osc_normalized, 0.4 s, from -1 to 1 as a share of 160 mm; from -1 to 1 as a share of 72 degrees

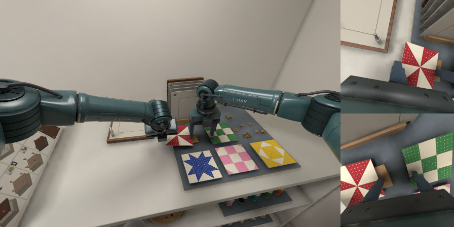R 530 -239 36, 0 -3 -100, -9 -100 3, 79. L 541 -71 42, 42 -7 -90, -8 -100 4, 0. Base. Head -12 38. Camera 114 -17 494, 77 -16 -61, -20 -98 0

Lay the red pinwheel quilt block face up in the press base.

[-0.018, -0.070, 0.003, 0.000, 0.000, 0.000, -0.45, -0.012, -0.067, 0.004, 0.000, 0.000, 0.000, 1.00, 0.000, 0.000, 0.000, 0.000, 0.000]
